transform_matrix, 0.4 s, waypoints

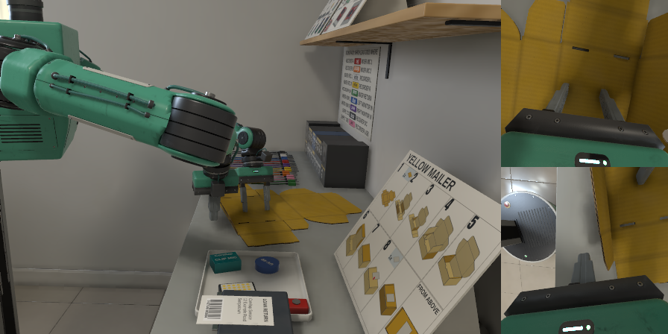R 477 -117 52, 0 18 -98, 100 0 0, 0. L 631 6 17, 1 -35 -94, -100 -1 0, 58. Base. Camera 278 -1143 457, 27 93 -25, 96 -27 3
right matrix: 0.001 1.000 -0.004 0.477 0.984 -0.001 0.176 -0.117 0.176 -0.005 -0.984 0.052; gripper: 0.000
left matrix: 0.006 -1.000 0.007 0.631 -0.936 -0.008 -0.352 0.006 0.352 -0.004 -0.936 0.017; gripper: 0.058
base: 0.000 0.000 0.000

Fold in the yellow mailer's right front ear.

right matrix: 0.002 1.000 -0.005 0.487 0.984 -0.001 0.177 -0.119 0.177 -0.005 -0.984 0.050
left matrix: 0.005 -1.000 0.003 0.628 -0.937 -0.006 -0.348 0.006 0.348 -0.001 -0.937 0.007; gripper: 0.060
